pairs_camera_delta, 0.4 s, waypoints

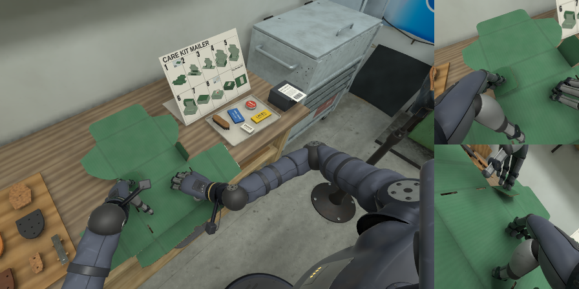R -110 166 804, -33 30 89, -85 -51 -14, 73, tips 14 2 124, 21 91 125, 4 89 125, -13 91 122, -27 93 108. L -236 163 716, 27 38 88, 64 61 -46, 96, tips 15 12 123, 22 -106 124, 5 -108 125, -13 -107 122, -28 -101 104. Base. Camera 1578, 4 -63 -78

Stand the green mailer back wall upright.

R: position x=-2 y=+4 z=+15 rotation rx=+0.3 ry=-0.3 rz=+0.7 thumb thumb_x=+7 thumb_y=+1 thumb_z=+1 index index_x=+0 index_y=+0 index_z=+0 middle middle_x=+0 middle_y=+2 middle_z=+0 ring ring_x=+0 ring_y=+0 ring_z=+0 little little_x=+0 little_y=+0 little_z=+0 | L: position x=-28 y=+13 z=-29 rotation rx=+9.5 ry=+9.8 rz=-7.4 grip=-1 thumb thumb_x=+0 thumb_y=-1 thumb_z=+0 index index_x=+0 index_y=+0 index_z=+0 middle middle_x=-1 middle_y=+1 middle_z=+0 ring ring_x=+0 ring_y=+1 ring_z=+0 little little_x=-1 little_y=-3 little_z=-2 | base forward=+0 left=+0 turn_left=+0.0
